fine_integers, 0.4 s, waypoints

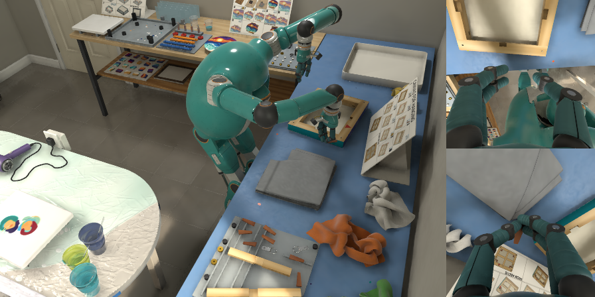R 515 -112 942, -3 1 -100, -79 61 3, 0, tips 0 -7 145, 12 3 144, -12 10 147. L 293 138 1052, 0 1 -100, -1 -100 -1, 40, tips 0 29 146, 12 -28 147, -12 -28 147. Base. Camera 857 -1352 2027, -43 61 -67, 85 53 -7
51528,-11231,94183,13737,-27974,-340,0,0,-717,14460,1152,310,14445,-1152,1022,14702,29341,13776,105181,-31341,116,-59,3985,0,2909,14568,1151,-2785,14661,-1152,-2786,14661,0,0,0

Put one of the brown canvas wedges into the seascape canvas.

51370,-9466,94426,15070,-27292,-349,0,0,-14,14108,1152,158,14375,-1152,115,14311,29339,13747,105217,-31349,111,-71,4037,0,2904,14573,1151,-2759,14700,-1152,-2759,14700,-5,2,0
